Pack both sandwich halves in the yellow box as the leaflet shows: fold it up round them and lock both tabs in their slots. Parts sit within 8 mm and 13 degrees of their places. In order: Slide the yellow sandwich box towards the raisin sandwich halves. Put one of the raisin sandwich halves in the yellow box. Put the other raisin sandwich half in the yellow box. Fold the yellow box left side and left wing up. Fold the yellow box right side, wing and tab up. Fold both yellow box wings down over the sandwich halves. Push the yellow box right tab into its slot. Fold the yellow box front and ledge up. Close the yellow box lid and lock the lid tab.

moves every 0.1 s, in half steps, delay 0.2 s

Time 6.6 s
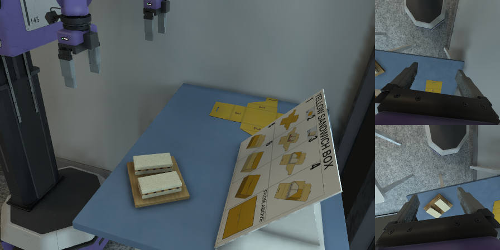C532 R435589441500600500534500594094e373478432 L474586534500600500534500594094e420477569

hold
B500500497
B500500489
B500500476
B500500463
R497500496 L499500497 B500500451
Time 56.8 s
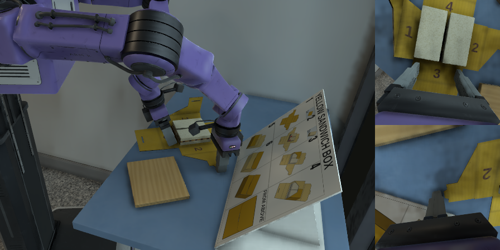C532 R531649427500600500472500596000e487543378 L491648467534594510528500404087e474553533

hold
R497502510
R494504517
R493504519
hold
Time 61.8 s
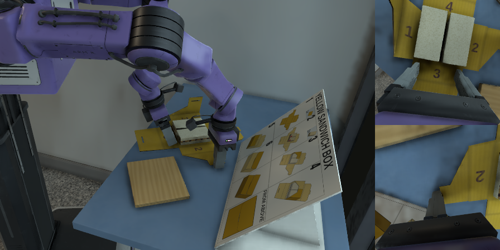C532 R529649431502600494473506596000e488542383 L491648467534594510529500404087e474553533

R496458518
R494458526
R492460530502500501500e497478501
R490466533508500502500
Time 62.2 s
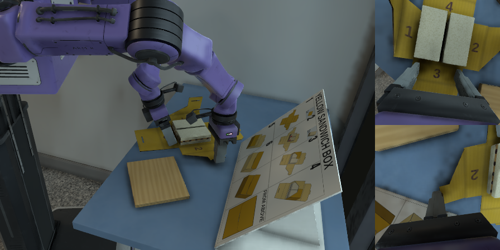C532 R529645432502600494473506596000e487539383 L491648467534594510529500404087e474553533

R491472536518500504500
R489482539531500509500
R488492546541500512500
R487506549548500515500
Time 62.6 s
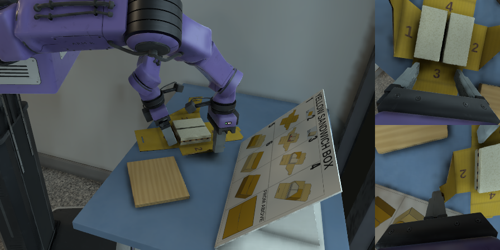C532 R528638437501600497472503596000e487536382 L491648467534594510529500404087e474553533

R487516552551500514500
R489530544543500513500
R491538536531500509500
R495540524e497550492
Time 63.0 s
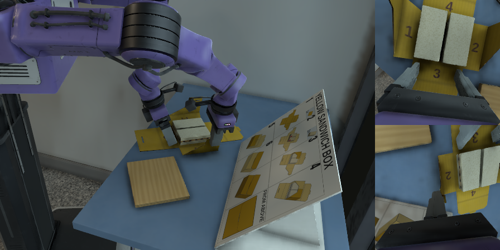C532 R526637443495599516472484595000e486540375 L491648467534594510529500404087e474553533

R496538521510500503500e502542505
R498532517
R497524514500500500500
R503514499490500497500
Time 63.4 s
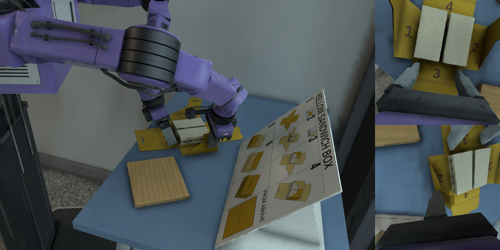C532 R524643448491594532474467591000e486548373 L491648467534594510529500404087e474553533

R506508483480500495500
R510512471470500492500
R509518473462500490500
R508526479459500488500
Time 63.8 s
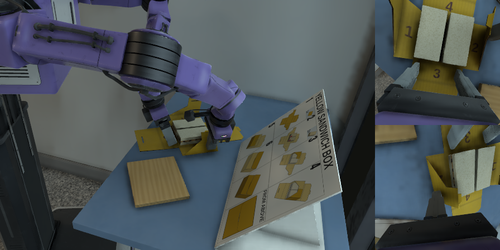C532 R524645450491595531474468591000e487549376 L491648467534594510529500404087e474553533

R505528489459500488500
R503520504469500491500
R500512513
R499502515493500496500
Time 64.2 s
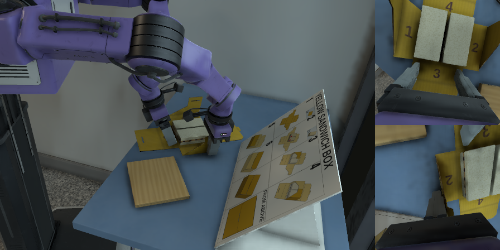C532 R525648446497599510472489595000e488545384 L491648467534594510529500404087e474553533

R499496511500500500500
R498490508510500503500e500502482
R498484508517500506500e498506463
R497478510525500508500e496508446
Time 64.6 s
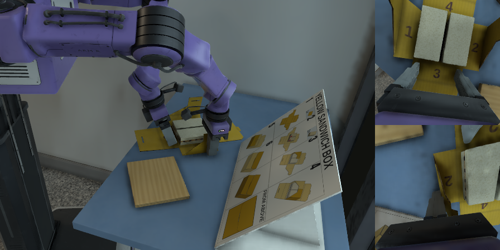C532 R525649447499600502472498596000e488544390 L491648467534594510529500404087e474553533

R498476513530500508500
R496474516533500510500
R495474520533500510500
R493476523533500510500
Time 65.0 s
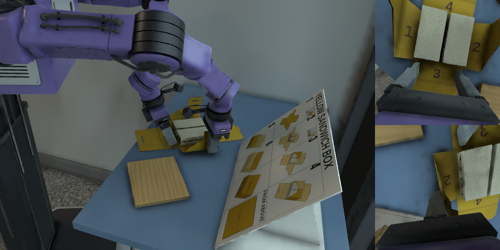C532 R525647447497599510472490595000e488544384 L491648467534594510529500404087e474553533

R494480526530500508500
R492486530521500506500
R491492531512500504500
R490498538498500499500
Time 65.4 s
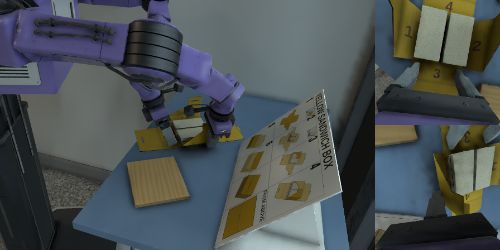C532 R524642450492596528473471592000e487546377 L491648467534594510529500404087e474553533

R493500532488500496500
R505492489490500497500e502486505
R520486443496500500500e489488459
R522484428e488494445
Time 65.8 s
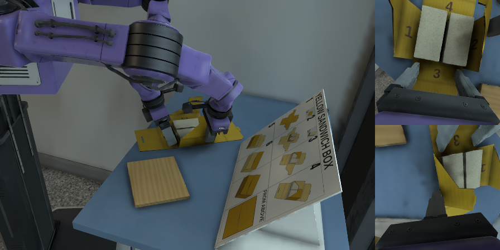C532 R523641454491595531473468591000e487546379 L491648467534594510529500404087e474553533

Re491498460
R508496475502500501500
hold
R503502499
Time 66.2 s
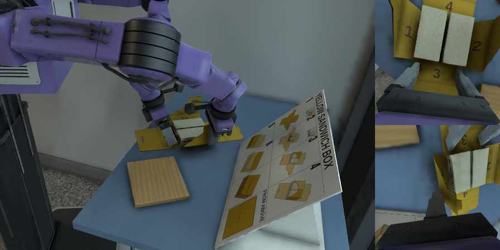C532 R525639447492596529473470592000e486545374 L491648467534594510529500404087e474553533

hold
hold
hold
R504502502
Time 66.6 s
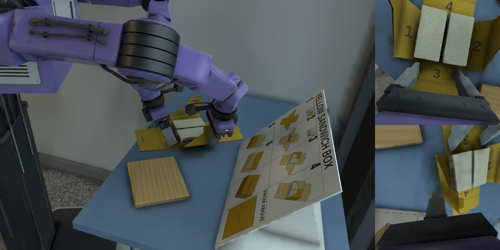C532 R525639447492595529473470592000e486545373 L491648467534594510529500404087e474553533

hold
R504502500
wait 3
R509506478504500502540 L499496502500502500460
R516510459507498504540 L496478503499502502460
R517510457510498503540 L488456514498502504460
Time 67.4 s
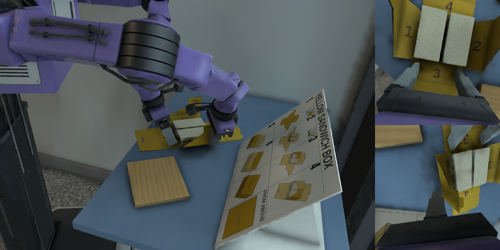C532 R525639447492595529473470592000e486545373 L491648467534594510529500404087e474553533

R510506471506498501540 L479438532496500504489
R502502487504500502540 L467444566494500508500
R499500497500500500529 L457462599490500511500
L452478623487500513500
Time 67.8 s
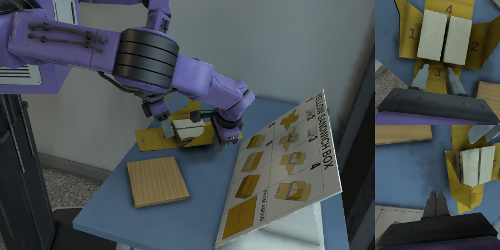C532 R528640441490594533473466590021e485547369 L490643468532594509528500404044e473549536

L451488634485500517500
R500500500 L462494633482500518500
L480500629483500521500
L518506616482500522500
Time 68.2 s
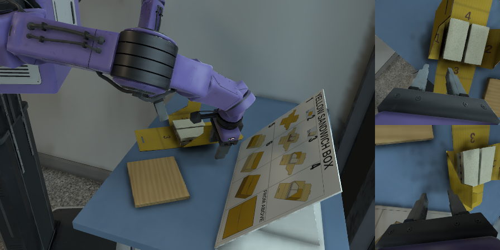C532 R527640441490594533473466590050e484547368 L484638482528596504528496404044e464544556

L557512600482502522500
L595514579485502521500
L617514561487502518500
L622512534487502513500
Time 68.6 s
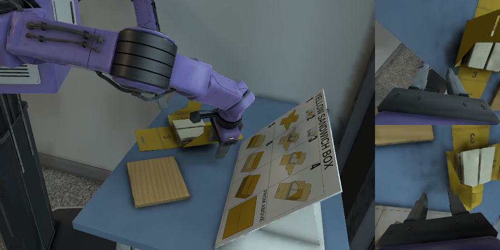C532 R527640441490594533473466590050e484547368 L482638501517598495529490405044e447543574

L614512508482502509500
L591514470474502503500
R496500507502500501500 L566514439467502495500
R488504541515500505500 L543512428466500492500
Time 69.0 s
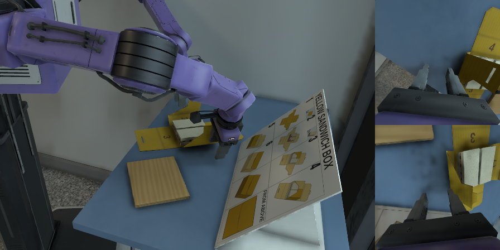C532 R527640441490594533473466590050e484547368 L501641510507599487529485405044e449544572

R478508576529500510500e500544509 L529508429469500491500
R475506581537500512500 L520504438471500490500
R480502566535500511500 L517500444471500490500
R487498543526500506500 L514496449
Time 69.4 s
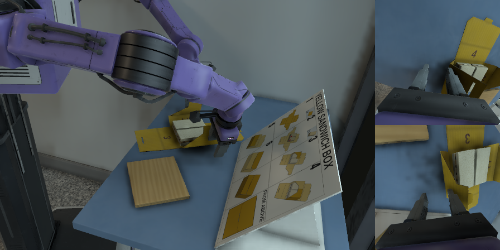C532 R526641445489592537474461588050e485549369 L510642501509595471528470409043e453549569

R491498531 L513492453
R494500521 L509492460502500501500
R495500515 L508492466510500503500
R494496517 L506492474
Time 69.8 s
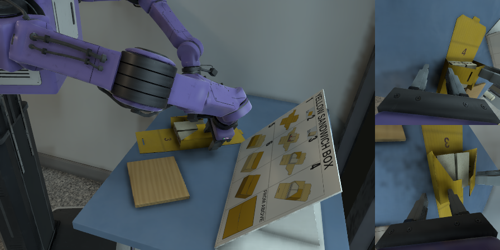C532 R524641454485585551475447581050e484555369 L512642494512591460526458413044e453553568

R492492521 L505490476504500500500
R493490523496500500500 L505490480506500501500
R494490521492500498500 L504494482510500503500
R496492518490500497500 L505500485512500504500
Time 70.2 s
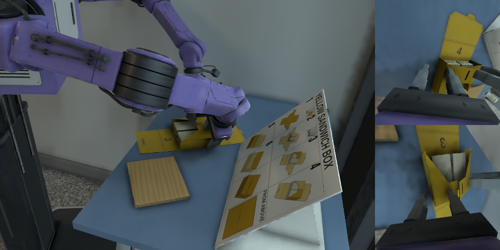C532 R523640457485584552476446580050e484555370 L514641489511592463527461412044e457551565

R497494514488500496500 L504506487
R494496517482500496500 L504508487
R493498519477500493500 L503508490
R492502521473500491500e513468554 L501508494
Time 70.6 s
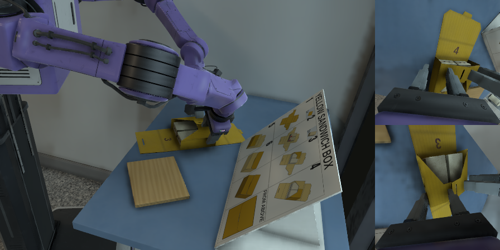C532 R522639460486586548475450583051e486552373 L514640486510594467527466410044e460550561

R496506516473500491500
hold
hold
hold
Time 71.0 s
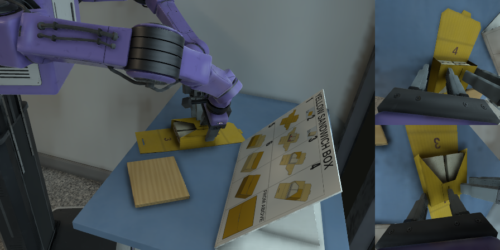C532 R521639462489592537474461588051e488547380 L515641485510594468527466410044e461551560

hold
hold
L500502500
hold
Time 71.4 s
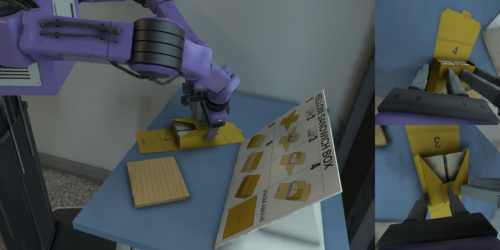C532 R521640463490594533473466590050e488546383 L515641485510594468527466410044e461551560

R497500501
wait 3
R501496489506502501500 L501502498
R503494481512502504500 L501502494
R503496481505502503500 L503502490
R501502489496500500500 L504502488
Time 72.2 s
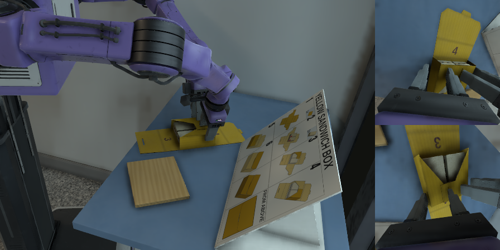C532 R521640463490594533473465590050e488546382 L515641485510594468527466410044e461551560

L504502488500502500500
hold
R501500503496500498500
hold
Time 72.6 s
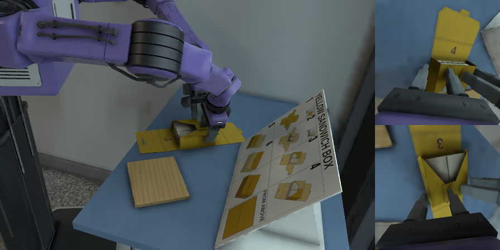C532 R521639460490593534474464590050e488546380 L515641483510594468527466410044e462551559

hold
L501500498
hold
hold
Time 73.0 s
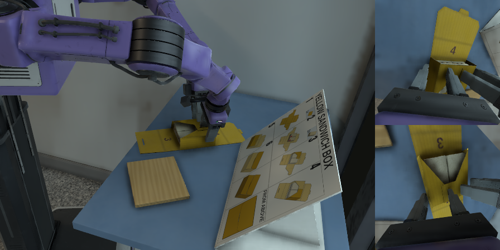C532 R521639461491594533474466590050e488545381 L515641483510594468526466410044e462551559

hold
hold
L499500497
hold
hold
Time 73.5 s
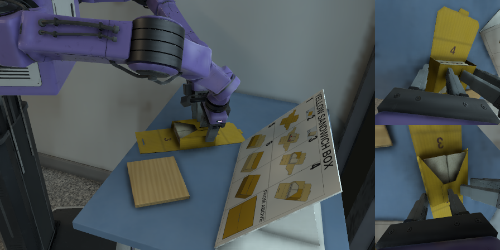C532 R521639461491594533474466590050e488545381 L515641483510594468526466410044e462551558

hold
R499502502 L498500499
R498504504
R497504505
R496502507
R496502507
R497500510
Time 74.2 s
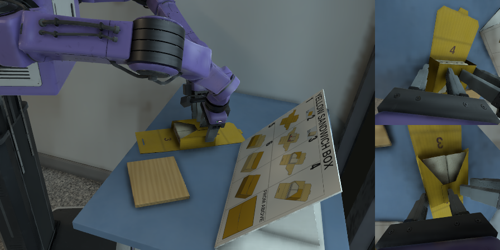C532 R521640461491594533474466590050e488546382 L515641483510594468526466410044e462551558

R497500510
hold
R497500505
R498500504
